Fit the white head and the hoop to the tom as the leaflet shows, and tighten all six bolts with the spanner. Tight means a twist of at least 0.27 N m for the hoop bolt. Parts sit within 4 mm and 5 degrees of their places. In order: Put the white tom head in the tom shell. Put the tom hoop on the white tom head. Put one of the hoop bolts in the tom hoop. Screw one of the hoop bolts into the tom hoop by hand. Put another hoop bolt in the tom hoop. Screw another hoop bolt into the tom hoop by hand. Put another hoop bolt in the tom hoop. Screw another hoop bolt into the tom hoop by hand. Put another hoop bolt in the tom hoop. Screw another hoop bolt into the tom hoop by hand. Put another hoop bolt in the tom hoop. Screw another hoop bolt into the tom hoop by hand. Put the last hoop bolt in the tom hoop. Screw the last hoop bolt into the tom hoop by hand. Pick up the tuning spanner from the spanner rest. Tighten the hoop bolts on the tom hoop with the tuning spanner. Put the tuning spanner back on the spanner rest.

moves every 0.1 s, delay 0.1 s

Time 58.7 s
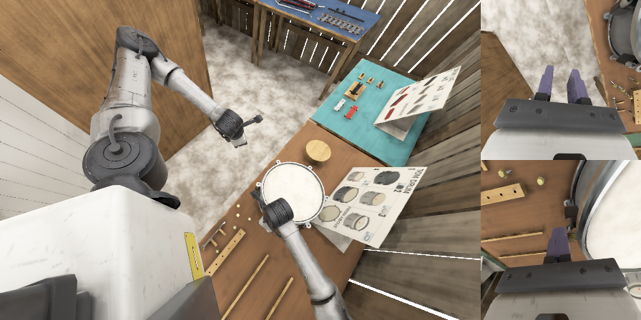C564 R527679268500600498566501575000e559632193 L501658348525594524527517405026e424576369 E570564

R495499500
R511500486
R524500478e511497472
R521500485
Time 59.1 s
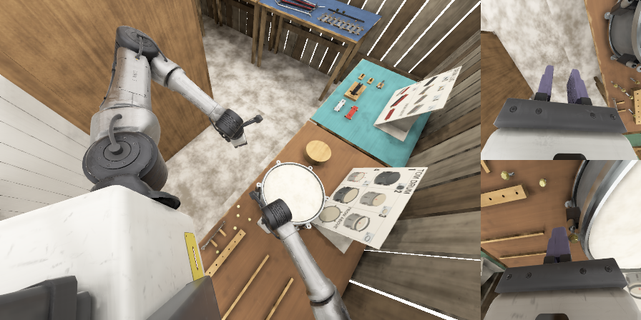C564 R530678266500600499566500575000e561630193 L502656349525594524527517405026e426574369 E570564

R508501498
R495500509
R489500512
R490500511
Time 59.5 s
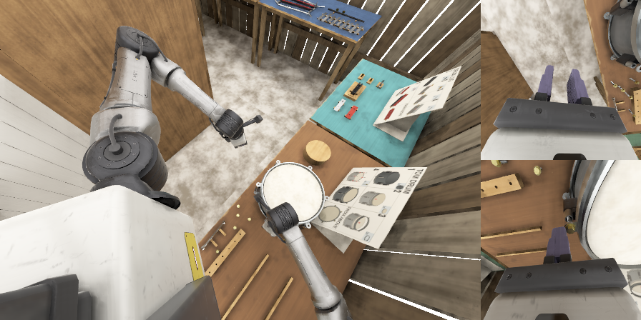C564 R530679265500600499566501575000e561632189 L501658348525594524527517405026e424576369 E570564

hold
hold
hold
R497491499 L500505497500506500500
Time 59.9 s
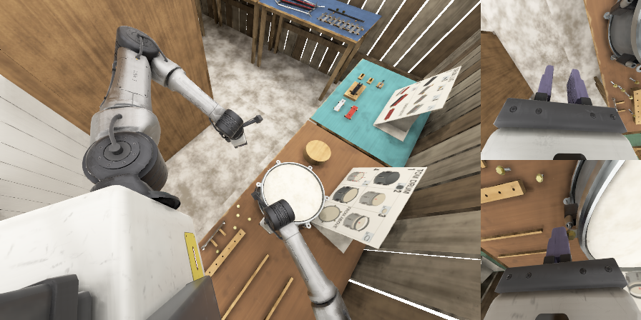C564 R529680266500600498566501575000e559632192 L501658348525594524527517405026e425576369 E570564

R494481496 L500511492500514500500
R489475490498498503500 L499518487499522500500
R482475485496495506527 L499524482499528501500
R470483476492490511500 L498528478499535501500
